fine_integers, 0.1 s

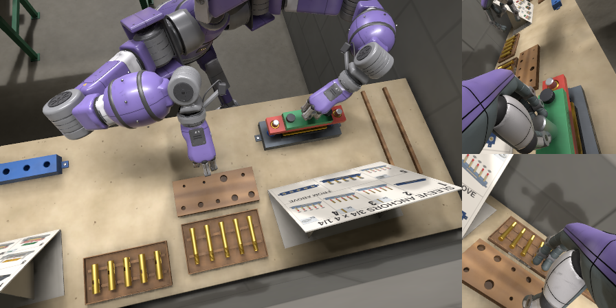R 452 -243 205, 0 0 -100, 94 -35 0, 46, tips 15 17 124, 24 77 125, 6 78 125, -10 41 66. L 494 115 156, 0 0 -100, 4 100 0, 18, tips 15 -30 124, 23 -64 125, 6 -63 125, -11 -43 56. Base. Camera 657 -340 920, -23 21 -95, 56 82 4
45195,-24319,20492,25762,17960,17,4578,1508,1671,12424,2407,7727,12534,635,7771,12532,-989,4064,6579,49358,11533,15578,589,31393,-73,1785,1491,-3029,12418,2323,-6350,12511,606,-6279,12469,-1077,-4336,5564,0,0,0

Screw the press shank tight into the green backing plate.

45187,-24311,20491,25763,17962,17,4574,1519,1647,12424,2405,7742,12534,631,7777,12529,-991,4072,6517,49350,11526,15568,562,31399,-45,1932,1484,-2910,12419,2345,-6446,12516,606,-6379,12469,-1028,-4292,5601,-2,6,4
